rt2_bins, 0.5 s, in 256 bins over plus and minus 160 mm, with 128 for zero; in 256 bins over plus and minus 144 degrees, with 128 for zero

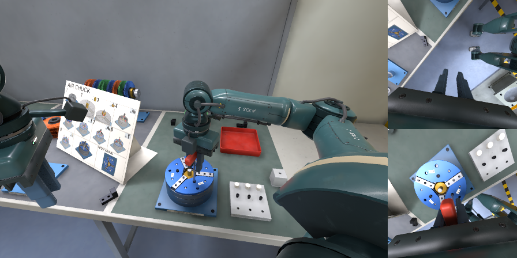R 384 -272 148, -1 4 -100, -92 -39 0, 17. L 399 31 259, 0 0 -100, -96 27 0, 22. Base. Head -37 34. Camera 99 -53 521, 66 -50 -57, -60 -80 0

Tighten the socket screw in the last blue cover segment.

0 127 128 132 128 128 107 254 128 128 128 128 128 128 204 128 128 128 128 128
